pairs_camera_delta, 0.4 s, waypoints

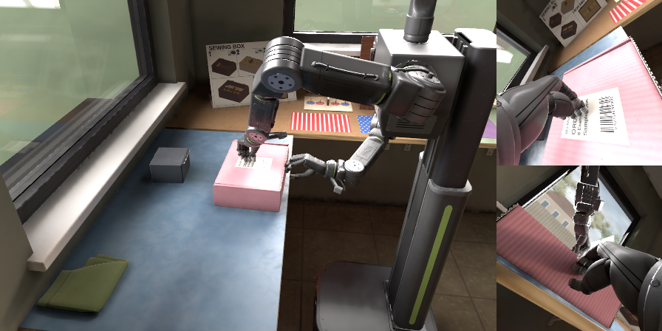R 140 25 1300, -83 38 41, -53 -77 -36, 14, tips 13 25 104, 18 52 105, 3 52 104, -11 54 102, -23 56 92. L 14 -22 1304, -1 82 57, 31 54 -78, 0, tips 11 -56 95, 17 -33 102, 3 -38 102, -10 -41 102, -23 -44 91. Base. Camera 753, -1 -85 -52

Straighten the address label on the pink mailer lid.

R: position x=-21 y=-2 z=+4 rotation rx=+0.0 ry=+0.1 rz=-0.3 grip=+3 thumb thumb_x=+0 thumb_y=-1 thumb_z=+0 index index_x=+0 index_y=+3 index_z=+1 middle middle_x=+0 middle_y=+3 middle_z=+2 ring ring_x=+0 ring_y=+0 ring_z=+0 little little_x=+0 little_y=+0 little_z=+0 | L: position x=+0 y=+4 z=+2 rotation rx=+0.0 ry=+0.2 rz=-0.3 thumb thumb_x=+6 thumb_y=-13 thumb_z=-10 index index_x=-1 index_y=+11 index_z=-7 middle middle_x=+1 middle_y=+2 middle_z=-1 ring ring_x=+0 ring_y=-1 ring_z=+1 little little_x=+0 little_y=+0 little_z=+0 | base forward=+0 left=+0 turn_left=+0.0
